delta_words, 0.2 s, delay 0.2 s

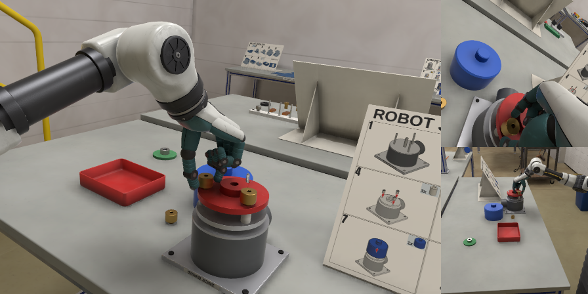R -4 238 522, 0 100 0, 76 0 66, 19, tips 16 23 124, 15 70 126, 6 44 74, -10 40 66, -21 39 59. Base. Camera 387, 3 33 94, 100 -8 0

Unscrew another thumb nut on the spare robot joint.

R left 1 down 1 close 1t499503500i500497500m500499500r500500499l500500500 B500500500
